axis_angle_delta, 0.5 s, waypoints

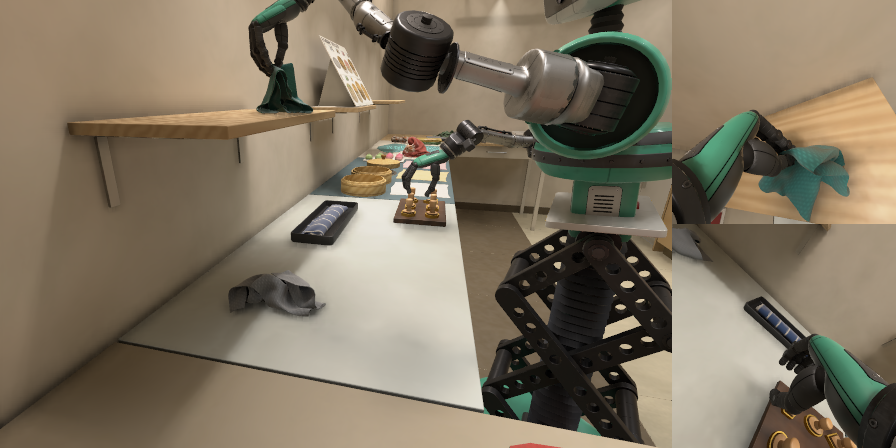R 430 -91 128, 16 8 -98, 87 46 18, 40, tips 15 19 124, 21 74 125, 4 74 125, -12 75 122, -27 77 109. L 629 323 460, 0 0 -100, -77 -64 0, 0, tips 15 -36 126, 25 -48 125, 4 -52 127, -13 -47 122, -28 -49 110. Base. Camera 34 971 406, 52 -79 -33, -84 -55 0

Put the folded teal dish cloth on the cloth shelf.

right position: 0.0 0.0 0.0; gripper: 4.0; thumb: 0.0 -0.1 0.1; index: 0.0 0.0 0.0; middle: 0.0 0.0 0.0; ring: 0.0 0.0 0.0; little: -0.1 0.0 0.1
left position: 2.5 0.5 -2.9; rotation: 0.03 0.08 -1.00 1.0; thumb: 0.3 -2.9 -1.1; index: -0.5 1.2 -0.5; middle: 0.1 1.0 -0.5; ring: 0.0 -0.1 0.0
base: 0.0 0.0 0.0
